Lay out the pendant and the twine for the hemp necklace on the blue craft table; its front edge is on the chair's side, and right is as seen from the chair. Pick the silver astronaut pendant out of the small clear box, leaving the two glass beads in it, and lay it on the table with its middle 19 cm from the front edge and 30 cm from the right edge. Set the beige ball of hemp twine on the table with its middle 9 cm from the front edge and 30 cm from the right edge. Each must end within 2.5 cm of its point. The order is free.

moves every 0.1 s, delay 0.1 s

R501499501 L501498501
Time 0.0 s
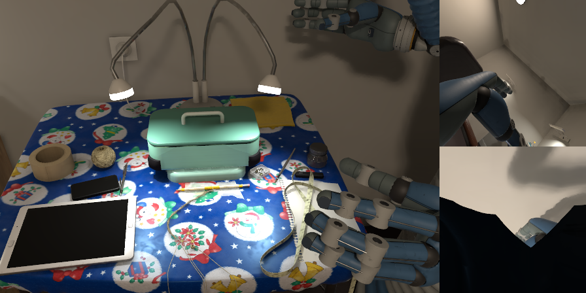C535 R558578518401495485485506599153t526483696i537667699m507668700r478668694e586495482 L543592362414484548542532585154t526517696i537333699m507332700r478331694e648547292

Li499500500m500503500
Li496500500m500531498r500517502
Li493500499m501569477r500566490
Li492500499m503585440r502593454
Li494499499m503562433r504579417
Lm503526452r504536427
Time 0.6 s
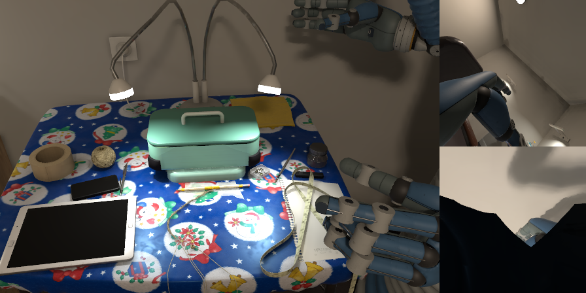C535 R558578518401495485485506599153t526483696i537667699m507668700r478668694e586495482 L543592362414485548542532585117t526517696i529333698m509417657r479417665e648547291

hold
Lm500502490r500500489
Lm500500493r500500497
Lm500500495
L501499502t500498501i499510503
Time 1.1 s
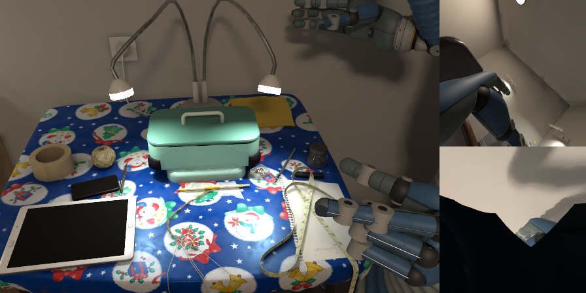C535 R558578518401495485485506599153t526483696i537667699m507668700r478668694e586495482 L543592362414485548542532585111t526518696i527332697m511430621r482435607e648547292

L499505516497501495500t500490502i499513503
L497514533494501488500t500489502i500513502
L493521549491501482500t500489501i500512500
L491525556490502480500t500489500i500509500
L491528558490502479500t500490500i500510500
